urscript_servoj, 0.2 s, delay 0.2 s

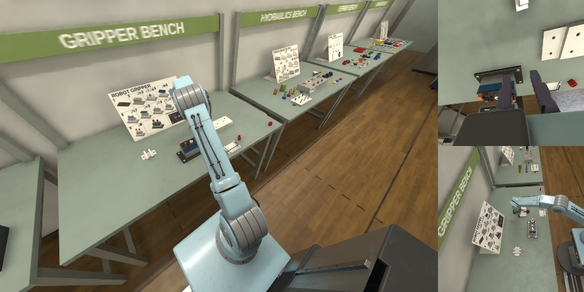R joints 9 51 -14 63 -15 86 -47, 669 -172 137, -9 1 -100, 0 -100 -1, 30. Torso joints 458. Base. Camera 3 135 666, 54 -42 -73, -62 -78 0
servoj([0.1525, 0.8888, -0.2492, 1.0954, -0.2598, 1.5054, -0.8159])
rq_move(150)
set_torso([0.458])
set_base([0.000, 0.000, 0.0000])

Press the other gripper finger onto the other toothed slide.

servoj([0.2186, 1.0777, -0.2053, 0.8284, -0.1616, 1.3755, -0.7798])
